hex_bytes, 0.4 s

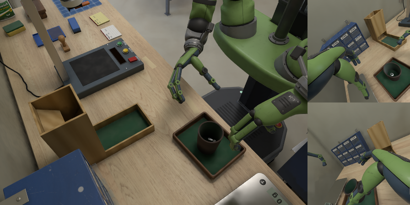R 118 578 470, 34 42 -84, -90 -11 -42, 117, tips 15 -25 142, 23 107 144, 6 108 144. L 218 505 273, -5 100 -2, 93 5 37, 90, tips 15 11 143, 23 -93 144, 6 -93 144. Camera 1656, -4 80 60, 100 4 0

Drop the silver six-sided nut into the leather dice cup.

8108087E58008008000008008008008008008008008008008067FF7FE8008008003D6800800800800800800800800800
